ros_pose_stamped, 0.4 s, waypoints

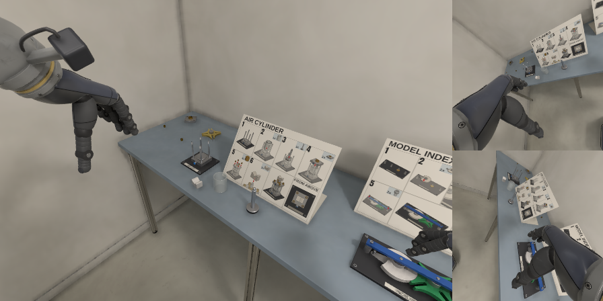R 397 -292 286, 0 0 -100, 87 50 0, 96, tips 15 -12 123, 21 106 124, 4 106 125, -13 107 122, -28 104 102. L 376 297 478, 0 0 -100, -100 0 0, 96, tips 15 12 123, 21 -106 124, 4 -106 125, -13 -107 122, -28 -104 102. Base. Head 15 34. Camera 118 22 684, 80 22 -56, 26 -97 0
right_pose: {position: {x: 0.3971, y: -0.2921, z: 0.2857}, orientation: {x: -0.501, y: -0.865, z: 0.001, w: 0.001}}
right_gripper: {position: 0.0960}
right_thumb: {thumb_x: 0.0150, thumb_y: -0.0120, thumb_z: 0.1231}
right_index: {index_x: 0.0211, index_y: 0.1057, index_z: 0.1242}
right_middle: {middle_x: 0.0040, middle_y: 0.1062, middle_z: 0.1253}
right_ring: {ring_x: -0.0125, ring_y: 0.1067, ring_z: 0.1216}
right_little: {little_x: -0.0281, little_y: 0.1044, little_z: 0.1022}
left_pose: {position: {x: 0.3764, y: 0.2971, z: 0.4778}, orientation: {x: 0.707, y: -0.707, z: -0.001, w: 0.001}}
left_gripper: {position: 0.0960}
left_thumb: {thumb_x: 0.0150, thumb_y: 0.0120, thumb_z: 0.1231}
left_index: {index_x: 0.0211, index_y: -0.1057, index_z: 0.1242}
left_middle: {middle_x: 0.0040, middle_y: -0.1062, middle_z: 0.1253}
left_ring: {ring_x: -0.0126, ring_y: -0.1069, ring_z: 0.1215}
left_little: {little_x: -0.0282, little_y: -0.1044, little_z: 0.1022}
base: {forward: 0.0000, left: 0.0000, turn_left: 0.000}
head: {pan: 0.263, tilt: 0.595}

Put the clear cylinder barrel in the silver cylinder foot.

right_ring: {ring_x: -0.0126, ring_y: 0.1067, ring_z: 0.1216}
left_pose: {position: {x: 0.3764, y: 0.2971, z: 0.4778}, orientation: {x: 0.707, y: -0.707, z: 0.000, w: 0.002}}
base: {forward: 0.0123, left: 0.0268, turn_left: -0.026}
